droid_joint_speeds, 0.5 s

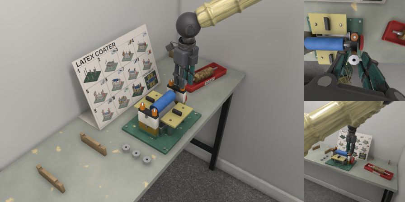R joints 156 51 10 111 -61 -62 57, 641 -468 177, 0 0 -100, -51 -86 0, 34. Torso joints 605. Base. Camera 432 397 792, 29 -72 -63, -93 -37 0

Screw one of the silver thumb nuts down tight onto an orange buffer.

[-0.10, 0.22, 0.27, -0.01, -0.20, -0.24, -1.89, 0.70, -0.003, 0.000, 0.000, 0.000]
